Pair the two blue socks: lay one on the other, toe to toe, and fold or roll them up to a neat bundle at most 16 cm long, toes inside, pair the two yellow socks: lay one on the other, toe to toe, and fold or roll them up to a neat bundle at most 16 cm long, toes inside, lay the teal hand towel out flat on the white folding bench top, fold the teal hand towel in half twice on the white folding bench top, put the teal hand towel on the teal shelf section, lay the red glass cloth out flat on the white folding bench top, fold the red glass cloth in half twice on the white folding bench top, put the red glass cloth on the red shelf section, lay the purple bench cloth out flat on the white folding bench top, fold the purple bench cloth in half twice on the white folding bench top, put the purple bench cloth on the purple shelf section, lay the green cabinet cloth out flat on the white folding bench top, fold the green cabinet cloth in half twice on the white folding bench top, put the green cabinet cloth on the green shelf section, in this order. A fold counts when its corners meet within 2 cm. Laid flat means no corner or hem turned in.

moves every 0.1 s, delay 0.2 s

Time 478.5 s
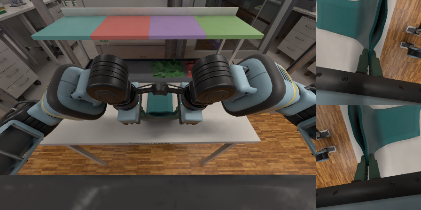C552 R517588306484596525500475597005e600558292 L486587306516595525499526403005e409572293 E500552

Le500499501
R500500500 L500500500
hold
hold
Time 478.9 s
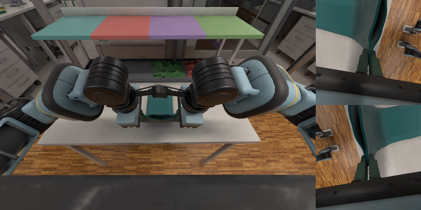C552 R517588304484596524500476597005e600558292 L486588304516596523499523403005e408569293 E500552

hold
R500499504 L500499503
R501498509 L501498508500500501500e498490502
R502498516501500500500 L501498515501500501500e495482503
R503497522 L501497520e493478504
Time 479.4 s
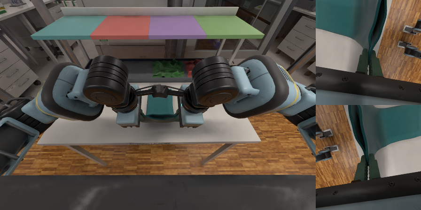C552 R517588304484596524500476597005e600558292 L486587304516596523499523403005e408569293 E500552

R503497528501500500500 L501497525501499500500e494480504
R503496532502500500500 L502495528502499500500e499486503
R503496533 L502495530e502492502
R503496533502501500500 L501497531501500500500e503495503
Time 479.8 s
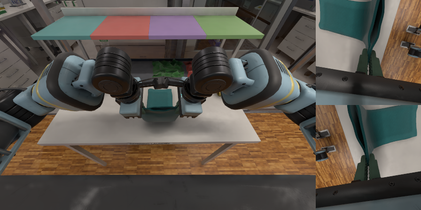C552 R518587313484596525500475597005e601557292 L487586312514596524499525403005e406561295 E500552

R502497533 L500498531501500500500
R501498531 L500498529501500500500
R500499529 L500499528
R501502528 L499503528
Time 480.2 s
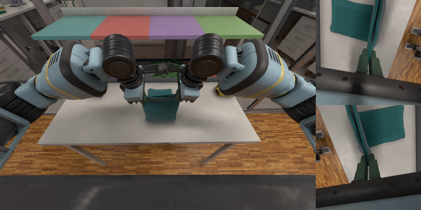C552 R519585327484595527501473596005e599555293 L488585325515595526499526404005e407558296 E500552

R501505529 L499506529
R500507529 L499507529
R500510530 L499510530
R500512530 L499512529
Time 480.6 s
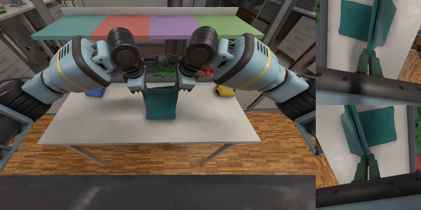C552 R519586340484595527500473596005e596555295 L488586338515595527499527404005e410558297 E500552

R501513528 L499513528
R501513526 L499513526
R501514524 L499513523
R501514522 L499514521
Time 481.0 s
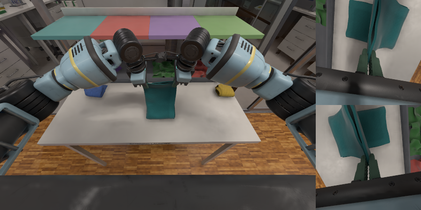C552 R519591352484595527500473596005e591556296 L488590350515595527499527404005e414558298 E500552

R501515519 L499515520
R501516518 L499517519
R501518518 L499519517
R501520517e489503502 L498520516
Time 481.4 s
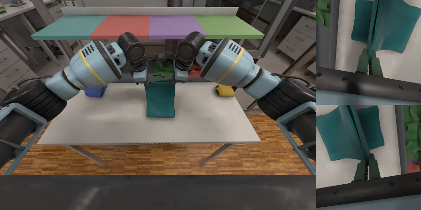C552 R519597362484595527500473596005e586558298 L488596360515595527499527404005e419560299 E500552

R501521516 L498521516
R501520514 L498521515
R502519512 L499520512
R502517510 L499517510
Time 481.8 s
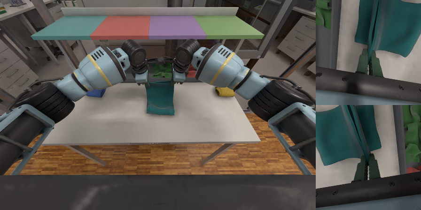C552 R519605370484595527500473596005e581560299 L488604368515595527499527404005e423562299 E500552

R501513508 L498513507
R501508505 L498509505
hold
R502501500500500499500
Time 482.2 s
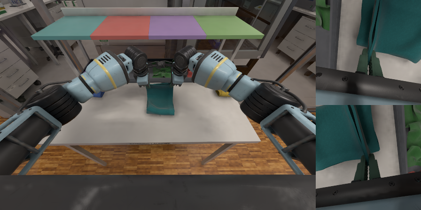C552 R520612374484595527500473596005e577562299 L488611372515595527499527404005e427564299 E500552

hold
hold
R501497496 L499497496
R501492492 L499493491
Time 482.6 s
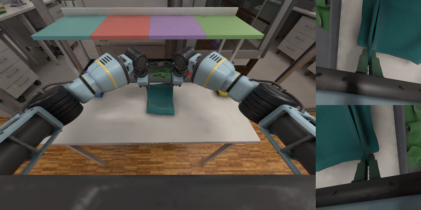C552 R520613375484595527500472596005e576563299 L488612373515595527499527404005e428565300 E500552

R501485486 L499486484
R500481480 L499482478
R500477476 L499479474
R500477474 L499478472
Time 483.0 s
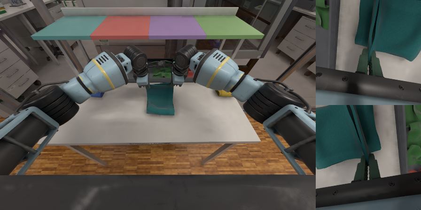C552 R520609370485595528500472596005e580562299 L488608368515595527500528404005e425564299 E500552

R500479474 L499480472
R500483473e515492497 L500483472
R500487474 L500487473
R500489474 L499490473
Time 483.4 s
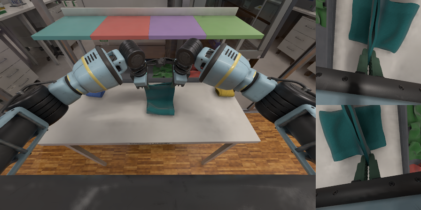C552 R519599360485595528500472596005e587560297 L488600357515595528500528404005e417563298 E500552

R500491472 L500492472
R500491471 L500491471
R500491471 L500492471
R500492471 L500493473
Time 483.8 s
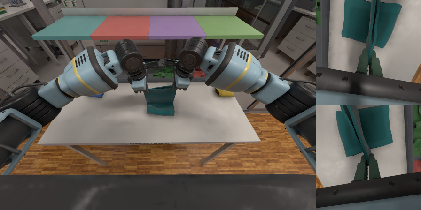C552 R519595349485595528500472596005e593559296 L488595345515595527500528404005e413563297 E500552

R500494474 L500494476
R500495478 L500494479
R500497484 L500496485
R500498490 L500498490
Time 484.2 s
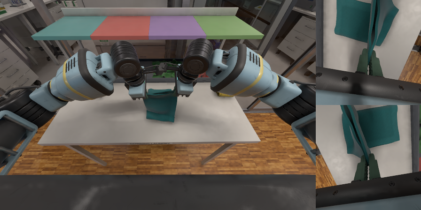C552 R519592337485595528500472596005e597559294 L488592334515595527500528404005e409564295 E500552

R500499495
L500500499
hold
hold
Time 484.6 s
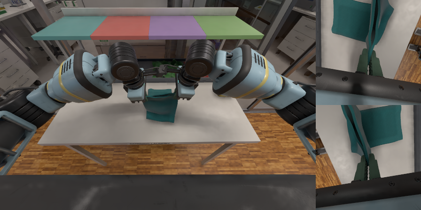C552 R519591333485595527500472596005e598559293 L488591330515595527500527404005e409564295 E500552

hold
hold
hold
hold
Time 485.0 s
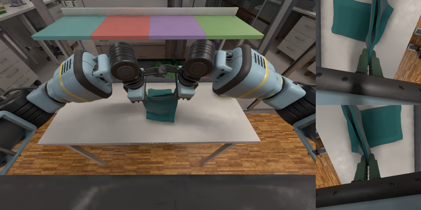C552 R519591333485595527500472596005e598559293 L488591330515595527500527404005e409564295 E500552

hold
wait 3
R501501504 L500501503
R501502508 L500502507
R500504513 L500504514
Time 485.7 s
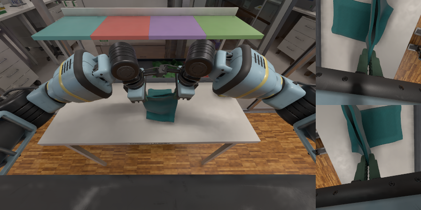C552 R519591333485595527500472596005e598559293 L488591330515595527500527404005e409564295 E500552

R500505518 L500505519
R501507523 L500506523
R501508526 L500506526
R501509527 L500507527
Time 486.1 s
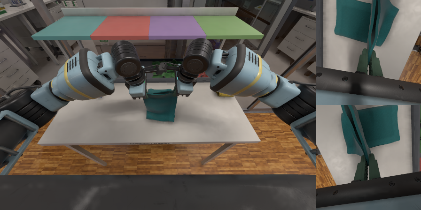C552 R519593340485595527500473596005e597559294 L488593337515595527500527404005e410564296 E500552

R500509526e491498504 L499508527
R500510524 L499509525
R501509522 L500509523
R501512520 L500512521
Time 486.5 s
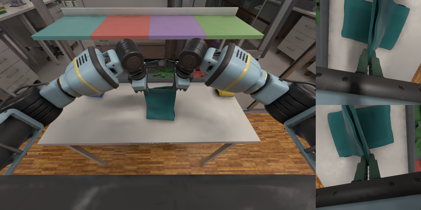C552 R519597351485595527500473596005e593559295 L488596348515595527499527404005e413564297 E500552

R501515519 L500515520
R500518519 L499518519
R500520519 L499520518
R500520517 L500521517
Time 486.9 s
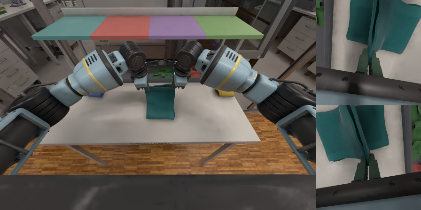C552 R520603360485595527500473596005e588560297 L488602358515595527499527404005e418565298 E500552

R500519515 L500519515
R500514511 L500514511e505501501
R500510507 L499510507
R500504503 L499504503
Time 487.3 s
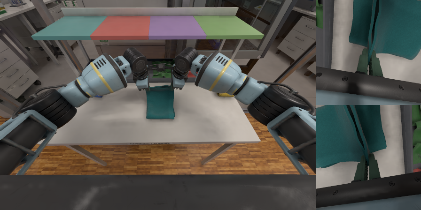C552 R519611367485595527500473596005e583563297 L488610364515595527499527404005e422567298 E500552

hold
hold
hold
R500500502 L500501501
R500500504499500500500 L500501502
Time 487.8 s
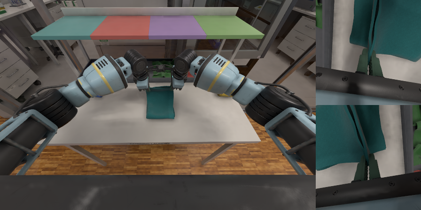C552 R519613368485595527500472596005e582564298 L488612366515595527500527404005e423567298 E500552

R500500507 L500502504499500500500
R500500509499500500500 L500502506
R500500510 L499502507499500500500
R499501510 L499503508
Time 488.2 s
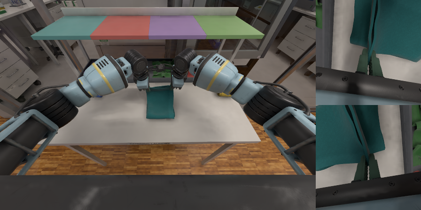C552 R519613370485595526500473596005e580564298 L488612367515595527499527404005e424566298 E500552

R500504509 L499506508
R500507508 L500509508
R500511508 L500512509
R500514507 L500514509
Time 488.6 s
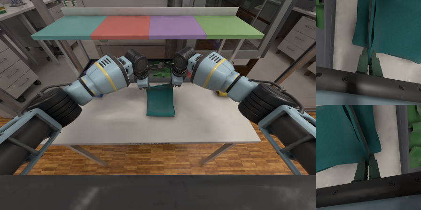C552 R519613374484595526500474597005e576563299 L488614370515595526499526403005e426566299 E500552

R500513506 L500512507
R500509504500500500500 L500508505
R500505502 L500504502
L500502500
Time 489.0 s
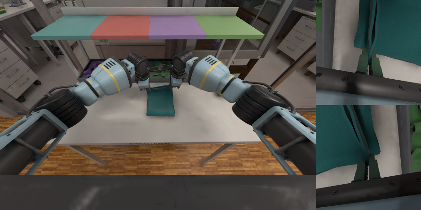C552 R519619377485595526500474597005e572564299 L488619373515595526499526403005e430567299 E500552

hold
hold
R500494495 L500495495499500500500
R500488490499500500500 L500489489
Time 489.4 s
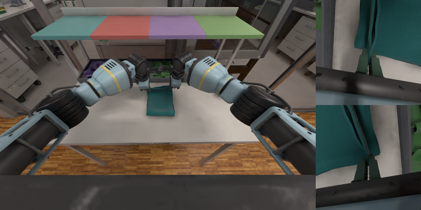C552 R519620377484595526500474597005e571565299 L488620374515595526500526404005e431568299 E500552

R501481483e519492499 L500481482498500500500
R502477479498500500500 L500477477
R502476478 L501476475498500500500
R501480479 L500479476
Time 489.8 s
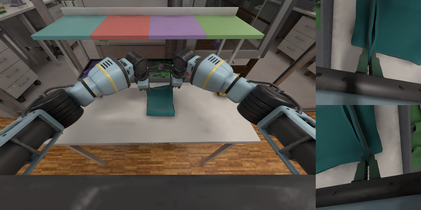C552 R519614372485595525500474597005e576564299 L488615369515596525500525403005e427567299 E500552

R501482482 L499481479
R501484485 L499483480
R501486487 L500485481
R501487488 L500487482
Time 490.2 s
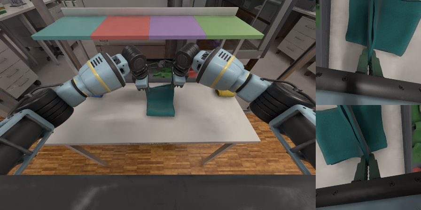C552 R519605364484596524500475597005e584561298 L488606359515596524500524403005e420566298 E500552

R501490491 L499490485e492494500
R501495494 L499494491
R501501499 L499500499
R501505505 L499506505
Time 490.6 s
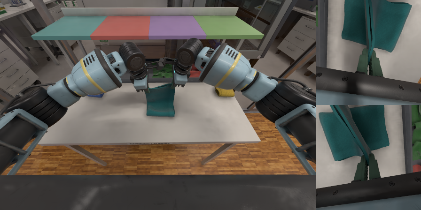C552 R519600359484596524500475597005e587560297 L488600352515596524500524403005e416564297 E500552

R501511511 L499511512
R501515514 L499515517
R501519516 L499519520
R501519518 L499520521
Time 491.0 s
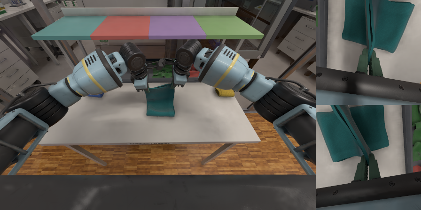C552 R519603362484596524500476597005e586560298 L488603355515596523500524403005e417564298 E500552

R501519517 L499519521
R501518516 L499518519
R501517514 L499517517
R500516512 L500516515
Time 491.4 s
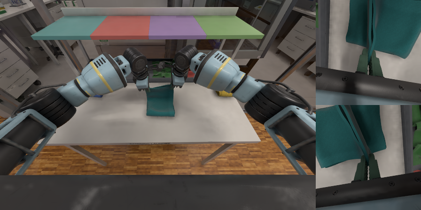C552 R519611368484596524500476597005e581562298 L488611363515596523500523403005e422566298 E500552

R500515512 L500515513
R500513511 L499515512
R500510508 L499512510
R500507505 L500508506
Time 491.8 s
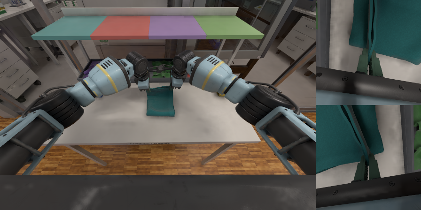C552 R519618374484596524500476597005e575564299 L488617369515596523500524403005e427567299 E500552

R501503503 L500504503
hold
hold
R500500500
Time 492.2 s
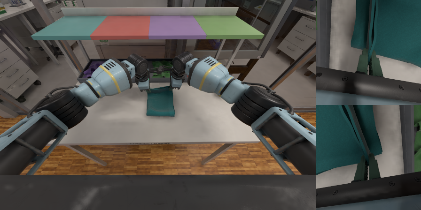C552 R519620376484596524500476597005e572565299 L488620372515596524500524403005e430568299 E500552

L499501500
R500503502 L499503501
R500506503 L499505503
R500508505 L499508505
R501510507 L500510506
R501509508 L500509507
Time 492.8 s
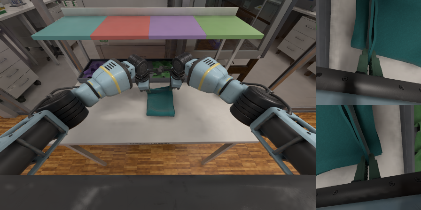C552 R519621377484596524500476597005e571565299 L488621372515596523500524403005e431568299 E500552

R500507508500501500514 L499507508500500501514
R501503508500501500508 L500503508500501501509
R500501508500500500513 L500500508500500500519
R499498509 L501498509
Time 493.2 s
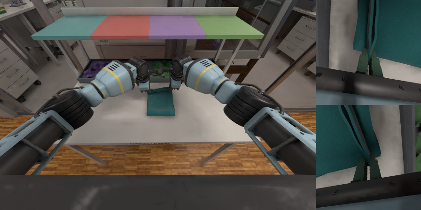C552 R519625380484596524500476597014e565566299 L488625376515596523499524403009e435568299 E500552

R499498509500500500527 L500498509500500500526
R500497509 L501497509
R500498507501500499514 L500496508501500500514
R500497505 L500497506
